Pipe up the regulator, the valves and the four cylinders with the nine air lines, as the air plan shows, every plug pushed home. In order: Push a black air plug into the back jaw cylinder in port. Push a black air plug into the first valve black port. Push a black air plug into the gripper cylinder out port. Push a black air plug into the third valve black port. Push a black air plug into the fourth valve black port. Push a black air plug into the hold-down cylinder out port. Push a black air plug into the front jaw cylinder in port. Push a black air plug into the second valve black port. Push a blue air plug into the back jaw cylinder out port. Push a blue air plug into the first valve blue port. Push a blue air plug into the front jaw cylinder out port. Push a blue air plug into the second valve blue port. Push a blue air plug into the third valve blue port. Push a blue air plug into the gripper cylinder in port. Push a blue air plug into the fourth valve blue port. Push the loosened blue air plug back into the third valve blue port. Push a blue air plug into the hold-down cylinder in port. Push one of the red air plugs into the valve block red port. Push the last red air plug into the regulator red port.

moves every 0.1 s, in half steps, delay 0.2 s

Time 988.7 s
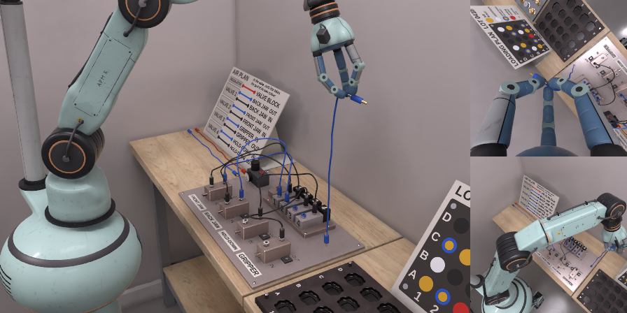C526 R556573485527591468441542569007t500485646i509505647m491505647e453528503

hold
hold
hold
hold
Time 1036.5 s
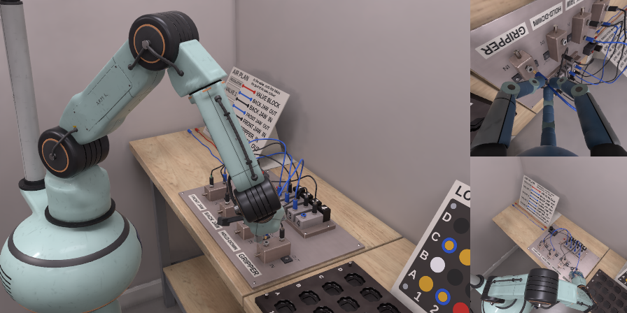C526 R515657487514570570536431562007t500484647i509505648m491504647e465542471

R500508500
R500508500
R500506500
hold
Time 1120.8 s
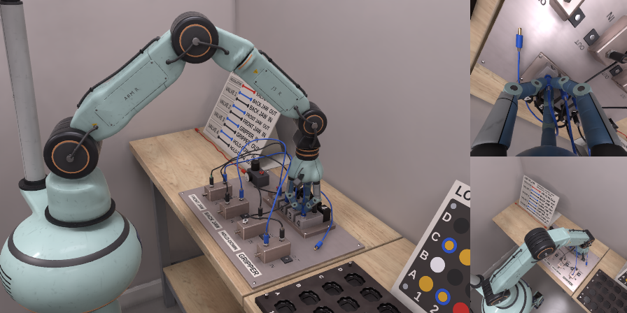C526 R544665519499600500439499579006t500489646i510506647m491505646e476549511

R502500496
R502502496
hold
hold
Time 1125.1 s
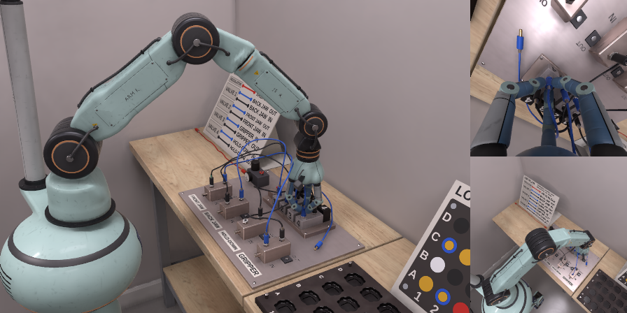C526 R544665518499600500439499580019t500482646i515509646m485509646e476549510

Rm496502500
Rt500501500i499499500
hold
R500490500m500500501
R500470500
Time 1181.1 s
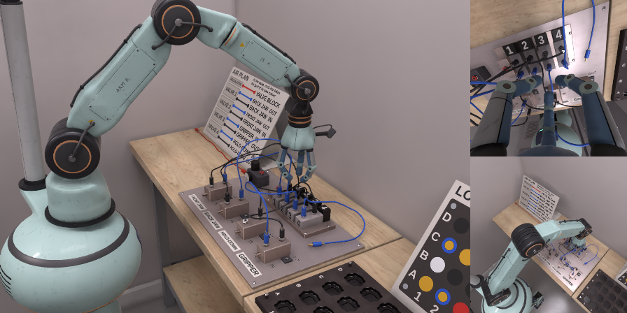C526 R540646529501600500465500406025t500479647i518511647m482511647e466539514

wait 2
R503498494500492500500
R506496485500482500500
R509494477500474500500
R511494475500468500500
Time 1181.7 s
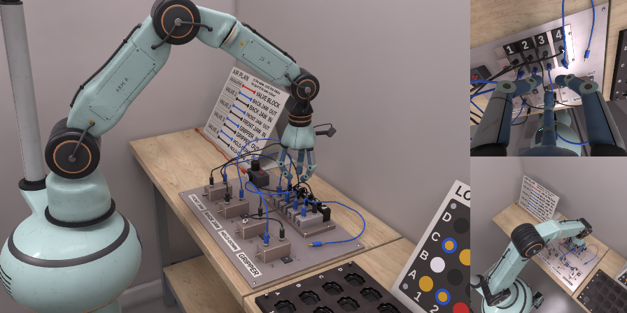C526 R540646527501600500471500404025t500479647i518511647m482511647e466539513

R513496472500464498500
R513498470500462498500
R511498473500464498500
R511498475500464500500
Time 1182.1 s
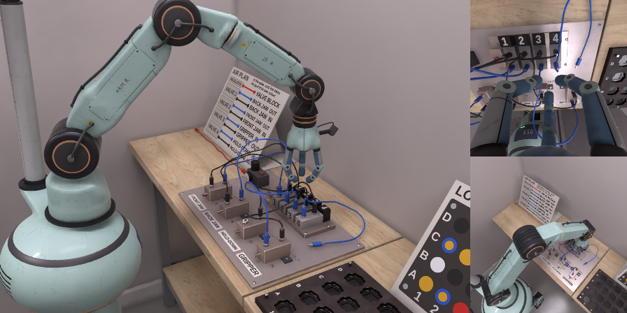C526 R543645522501600500493500400025t500479647i518511647m482511647e467540510

R511498477500464500500
R512500479500464498500
R512502479500464498500
R514504478500464498500
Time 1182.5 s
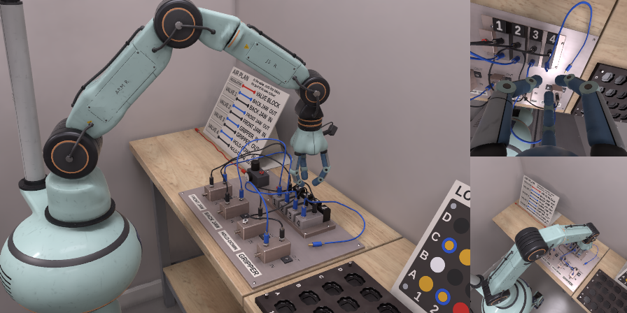C526 R545644517502600501520500402025t500479647i518511647m482511647e468540508

R514508478500464498500
R513510476500464498500
R511508477500464500500
R511508477500464500500
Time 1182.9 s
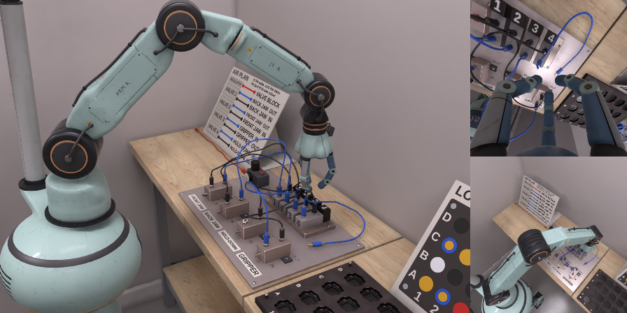C526 R548646512503600501546500411025t500479647i518511647m482511647e470542506

R512510479500464498500
R512512481500464498500
R510512485500464498500
R508514485500464498500
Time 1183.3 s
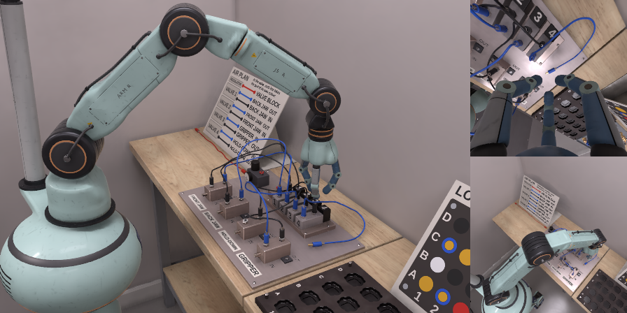C526 R550648507503600502568500427025t500479647i518511647m482511647e473544504

R507514487500464500500
R507516487500464500500
R507518489502464498500
R507522489502464498500
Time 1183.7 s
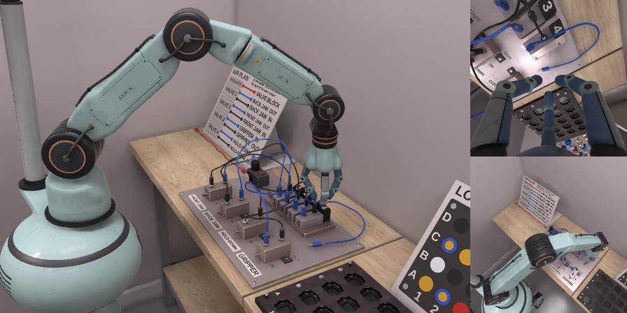C526 R552651504503600503586499449025t500479647i518511647m482511647e475547502

R507526489500464498500
R507528491500464498500
R505532493500464498500
R503534494500464500500
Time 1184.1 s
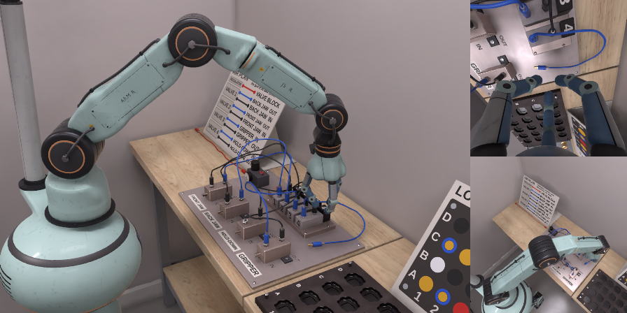C526 R554656502503600504596498474025t500479647i518511647m482511647e477550501

R504538496500464500500
R502542498500466498500
R500548500500474498500
R500552500500482498500
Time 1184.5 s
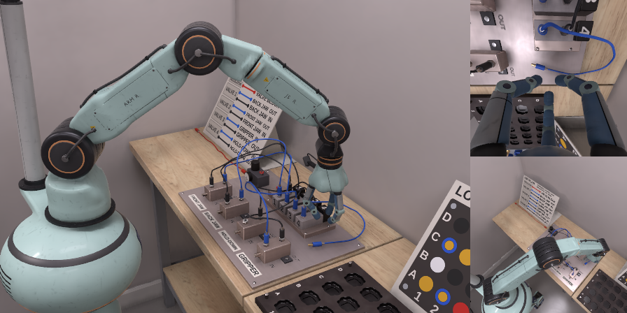C526 R555665501502600505600498503025t500479647i518511647m482511647e481554500

R500542500500490500500
R500528500500496500500
R500514500
hold
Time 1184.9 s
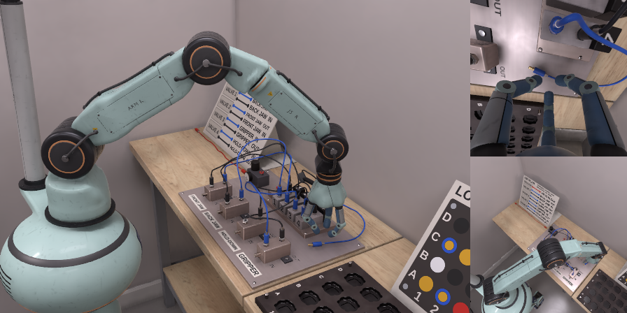C526 R555673501502600505599498513025t500479647i518511647m482511647e484559500

hold
hold
Rt500486500i496497500m504497500
hold
Rt500486500m504497500
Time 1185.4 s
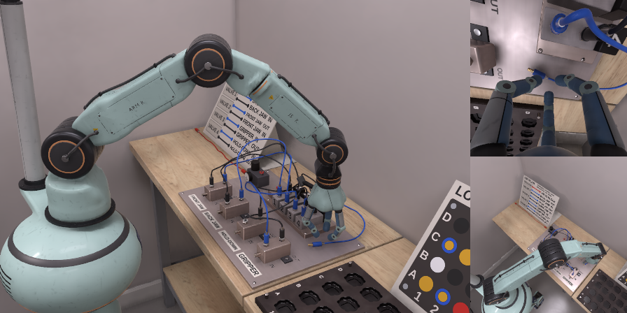C526 R555674501502600505599497513025t500479647i518511647m482511647e484559500

Rt500487500
hold
hold
hold
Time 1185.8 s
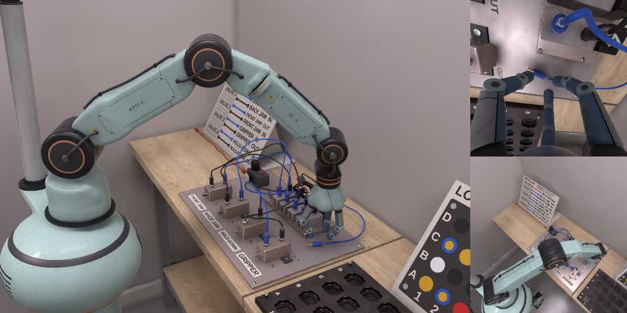C526 R555674501502600505599497513031t500461647i514508647m486508647e484559500

hold
hold
R500504498500498500500
R502508498
R504512498
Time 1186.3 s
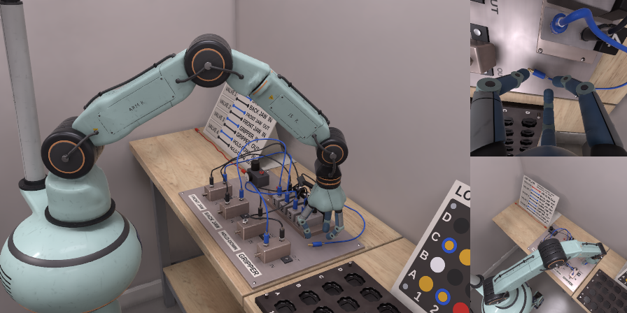C526 R555674500502600505599497513033t500457647i514508647m487508647e484560500

R504514498
R502512498502498500500
R500508500
hold
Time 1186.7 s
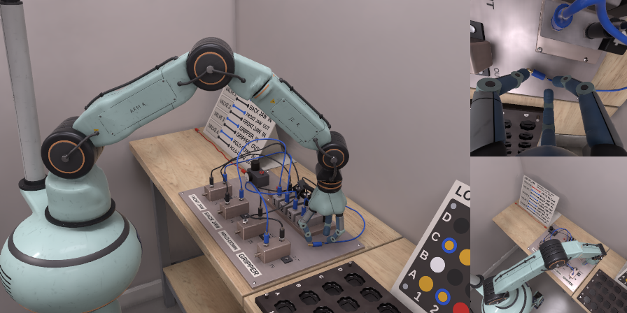C526 R555677500502600506599497514033t500457647i514508647m487508647e485562499

hold
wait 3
R498504500
R498510500498502498500
hold
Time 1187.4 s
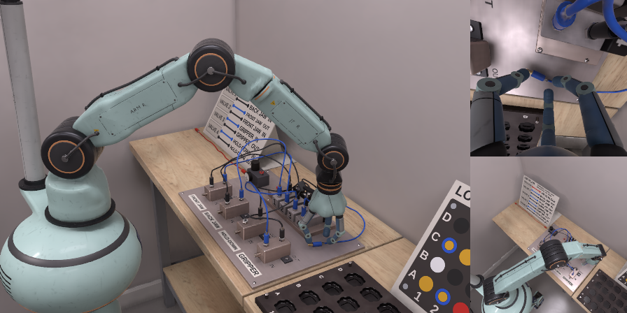C526 R555678500502600506599497514033t500457647i514508647m487508647e486562499

hold
R500502500
R500506500
R500508500
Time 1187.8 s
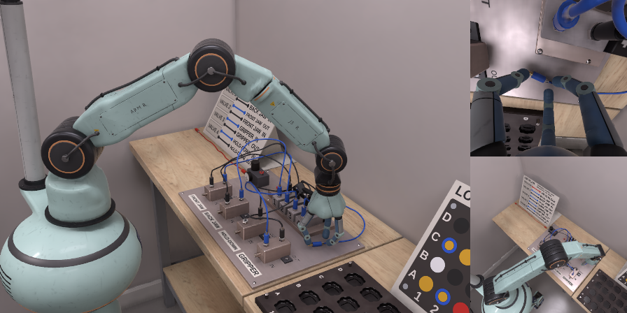C526 R555679500503600505599496513033t500457647i514508647m487508647e486562500

R500508500
Rt500501499
hold
Rt500502499
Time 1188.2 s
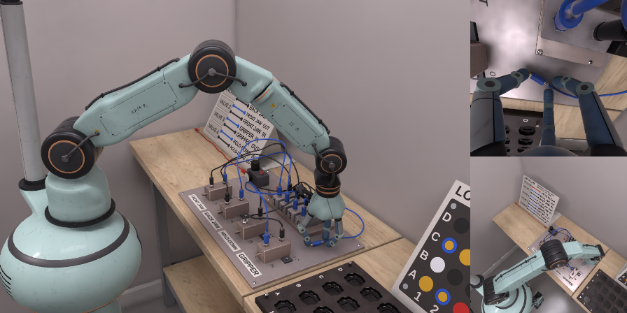C526 R555680500503600505599496513034t500456647i514508647m487508647e486563500

hold
Rt500499500i493496500m506496500
Rt500500501
Rt500500502m506497500
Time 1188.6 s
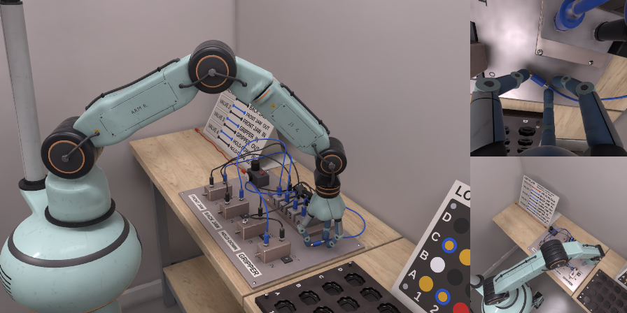C526 R555680500503600505599496513032t500458646i513507647m487507647e486563500

hold
hold
hold
Rt500500499
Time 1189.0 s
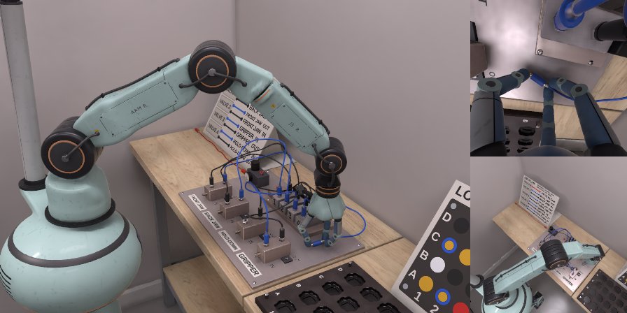C526 R555680500503600505599497513025t500457647i509505648m491505648e486563500

Rt500500498
Rt500499497
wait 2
Rt500500501
Rt500500502
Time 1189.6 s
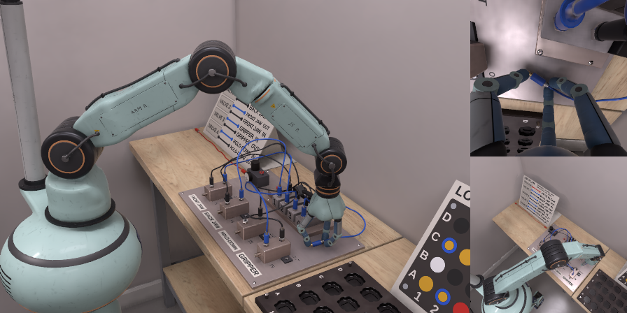C526 R555681500503600505599496513026t500456645i509504648m491505648e486563500

hold
R500496500t500501502
R500492500t500502501
R500486500
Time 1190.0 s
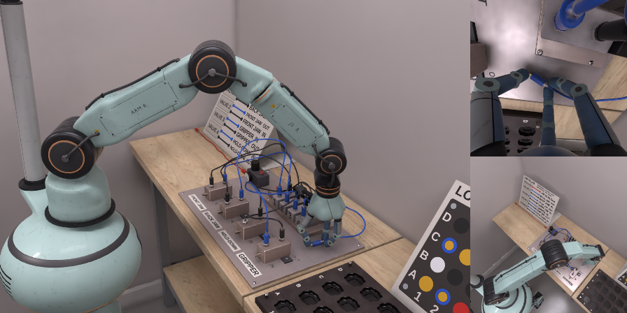C526 R555680500503600505599496513026t500456646i509504648m491504648e486563500

R500482500t500500499
R500480500
R500478500
R500478498
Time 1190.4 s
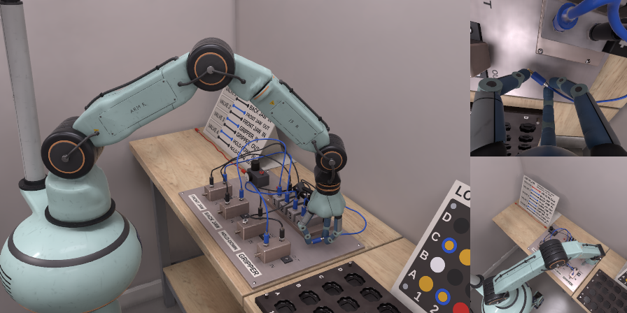C526 R555677500503600505599496513025t500458647i509504648m491504648e485561500

R500478498
R500480500
R500480500
R500484500
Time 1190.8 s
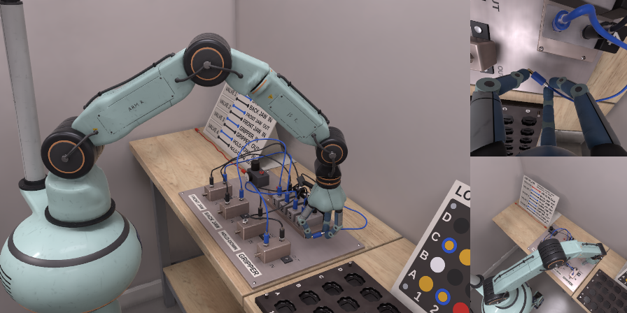C526 R555672500503600505599496513025t500457646i509504648m491504648e483558500

R502490500
R502494500
R500498500
hold
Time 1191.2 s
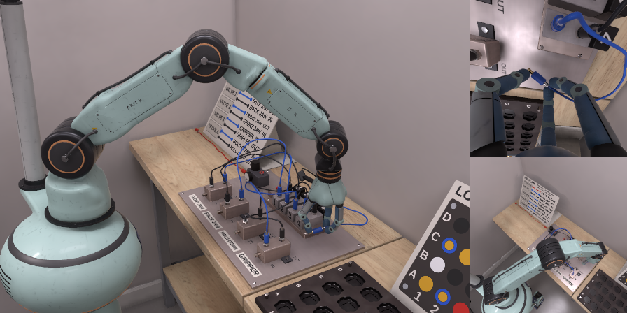C526 R555669500503600505599496513025t500457646i509504648m491504648e482557500

hold
hold
Rt500507500
Rt500513502
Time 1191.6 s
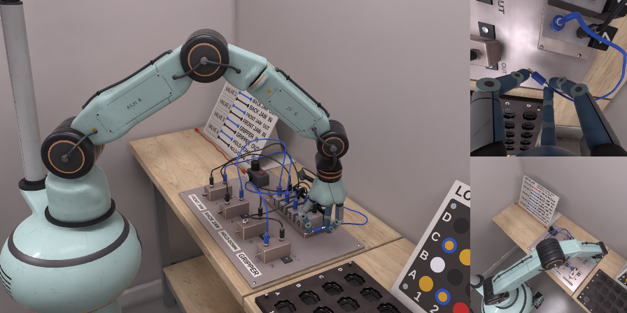C526 R555669500503600505599496513025t500457646i509504648m491504648e482557500

Rt500513501
Rt500514500
Rt500511499
Rt500508499
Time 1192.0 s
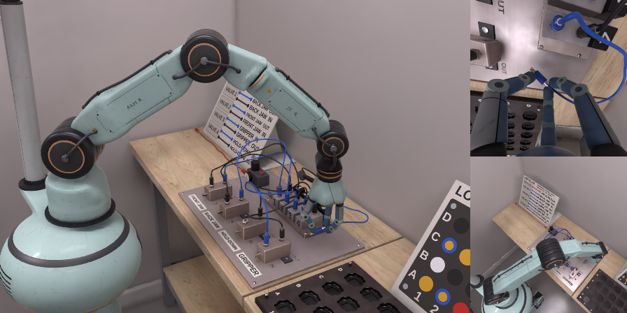C526 R555669500503600505599496513016t500471648i509504648m492504648e482557500

hold
Ri497499498
Ri495499497
Rt500501500i494499496
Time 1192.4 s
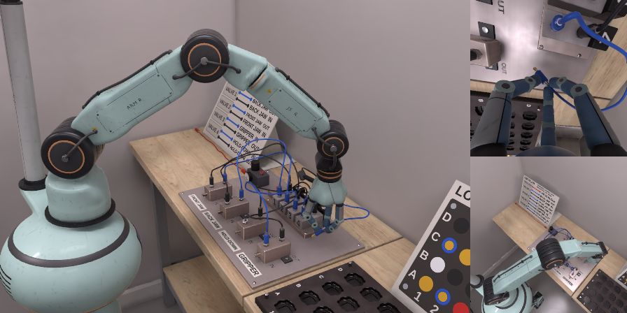C526 R555669500503600505599496513011t500478647i509504648m492504648e482557500

Rt500502500i493499495
Rt500503500i493499496m504499498
Rt500508500m505499497
Rt500513499i496500500m507498496
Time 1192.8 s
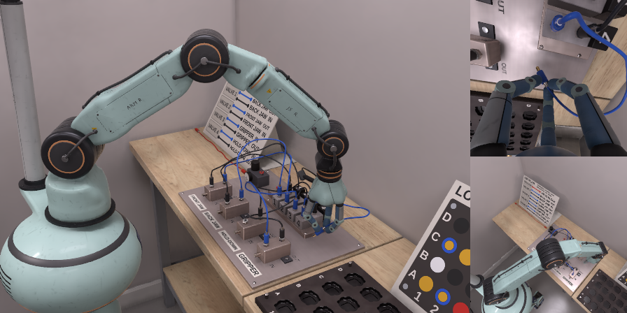C526 R555669500503600505599496513008t500479647i505504645m491505648e482557500

Rt500513498i498500501m508498495
Rt500514496i500498502m509497495
Rt500508496i503498502m507496496
Rt500504496i505496502m505493497
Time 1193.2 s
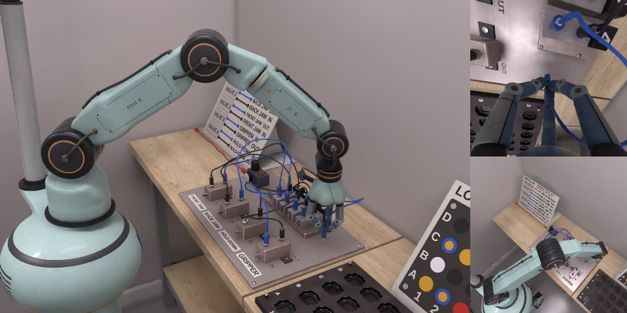C526 R555669500503600505599496513001t500489647i505506647m495506646e482557500

Rt500497497i506494501m503491497
hold
Rt500496501i498501498m496498502
Rt500497502m494501503
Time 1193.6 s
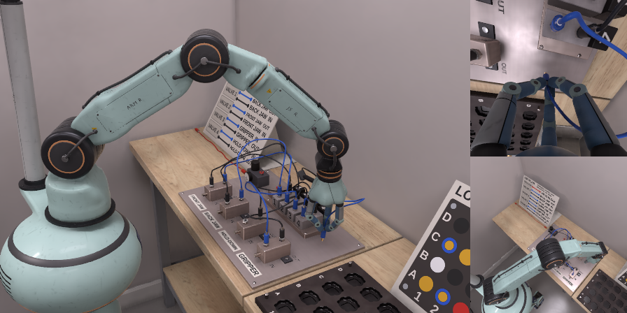C526 R555669500503600505599496513004t500485646i510501648m495503645e482557500

Rt500499502m492503503
Rt500502501m496503502
Rm501501499
Rt500502499m504500498
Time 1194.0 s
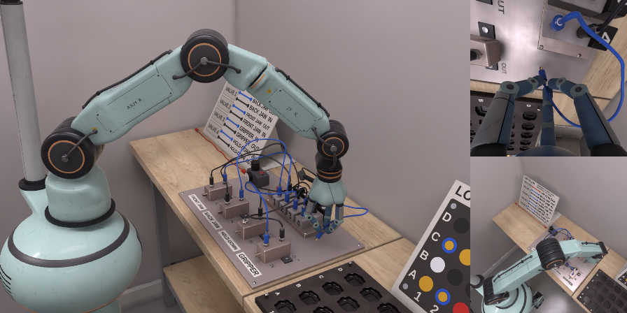C526 R555669500503600505599496513009t500483648i507504646m488505648e482557500

Rm504499498
Rm503499499
hold
hold
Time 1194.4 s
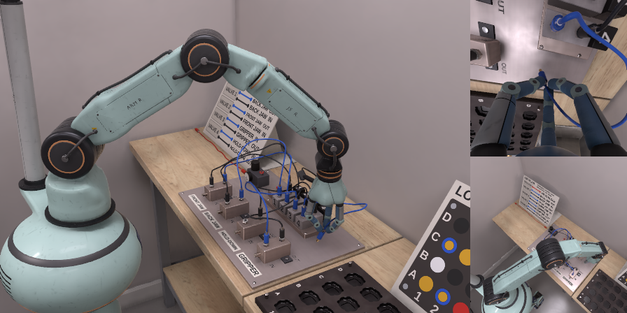C526 R555669500503600505599496513006t500485647i507504646m491505647e482557500

hold
hold
hold
hold
